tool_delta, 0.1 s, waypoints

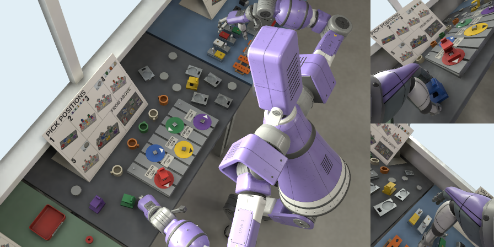R 238 1441 1179, 0 100 0, -93 0 36, 96, tips 15 -12 123, 23 106 124, 6 106 125, -10 40 66. L -88 1599 454, 0 100 -1, 61 0 -79, 52, tips 15 -13 124, 24 -81 126, 6 -81 125, -10 -40 66. Base. Camera 1623, 2 89 46, 100 -2 0

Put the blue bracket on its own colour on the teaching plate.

R499500499500500500500t500500500i499500500m500500500r500499501 L500499507501500501501t500500500i500499500m500500500r500500499 B500500500
